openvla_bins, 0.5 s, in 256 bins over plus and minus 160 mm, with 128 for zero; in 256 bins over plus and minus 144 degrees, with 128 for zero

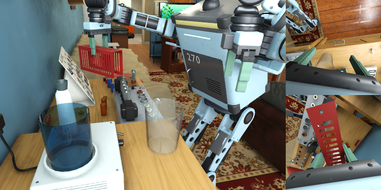R -191 -195 863, -1 92 40, -60 31 -73, 56. L 238 -43 512, -1 92 40, -15 40 -91, 110. Base. Camera 496, 1 -92 -40

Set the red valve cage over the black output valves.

200 134 157 128 157 141 116 128 128 128 128 128 128 255 128 128 128
